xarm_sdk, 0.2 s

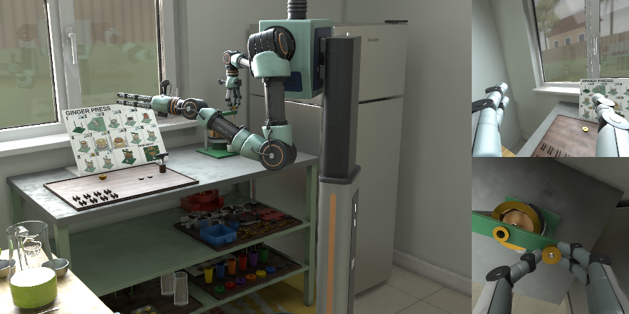R 553 -608 214, 0 0 -100, -11 -99 0, 20, tips 0 -19 145, 12 18 146, -12 18 146. L 548 249 374, 100 -2 8, -1 -98 -18, 126, tips 0 75 145, 12 -74 147, -12 -74 147. Base. Camera -478 1781 650, 38 -89 -26, -92 -39 -1
right.set_servo_cartesian([552.8, -608.1, 214.1, 180.0, 0.0, -6.2])
right.set_gripper_position(136)
right.move_thumb(0.0, -19.3, 144.7)
right.move_index(11.5, 18.3, 146.3)
right.move_middle(-11.5, 17.6, 146.4)
left.set_servo_cartesian([548.4, 249.1, 373.5, -64.4, -78.7, -116.5])
left.set_gripper_position(850)
left.move_thumb(0.0, 75.1, 145.5)
left.move_index(11.5, -74.1, 146.5)
left.move_middle(-11.5, -74.1, 146.5)
base.move(0.0, 0.0, 0.0)

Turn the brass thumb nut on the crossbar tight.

right.set_servo_cartesian([554.3, -607.1, 213.5, 180.0, 0.1, -37.2])
right.set_gripper_position(38)
right.move_thumb(0.0, -5.4, 139.2)
right.move_index(11.5, 6.9, 142.4)
right.move_middle(-11.5, 6.1, 142.4)
left.set_servo_cartesian([548.3, 249.5, 373.5, -64.4, -78.7, -116.5])
base.move(0.0, 0.2, 0.0)
